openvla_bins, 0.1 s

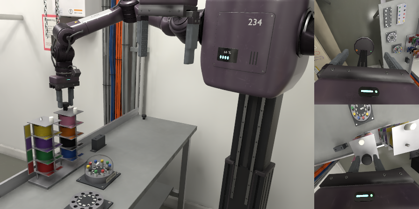R -379 -3 1121, -6 96 29, -58 20 -79, 40. L 15 -103 551, -5 96 29, -76 -23 61, 110. Base. Camera 1424, 6 -96 -29

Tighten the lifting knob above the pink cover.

128 128 128 130 95 118 104 128 128 128 128 128 128 255 128 128 128
